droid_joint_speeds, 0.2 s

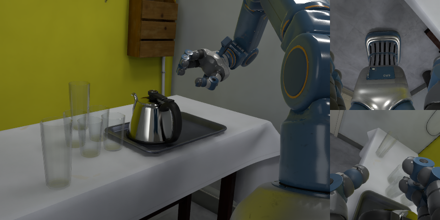R joints 85 37 -7 77 52 111 -87, 193 -575 223, 71 67 -21, 67 -56 49, 38, tips 0 -31 116, 15 30 117, -15 30 117. L joints -38 46 -12 56 -9 89 119, 514 -46 361, 0 0 -100, 0 -100 0, 115, tips 0 72 116, 15 -71 117, -15 -71 117. Torso joints 130. Camera 276 328 387, -2 -96 -28, -100 0 5

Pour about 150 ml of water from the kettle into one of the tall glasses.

[0.55, 0.26, 0.50, -0.10, 0.15, -0.08, 0.52, 0.66, 0.000, 0.000, 0.000, 0.000, 0.000, 0.000, 0.000, 0.000, 0.000, 0.00, 0.00, 0.00, 0.02, 0.00, -0.02, 0.00, 0.00, 0.000, 0.000, 0.000, 0.000, 0.000, 0.000, 0.000, 0.000, 0.000, 0.007]
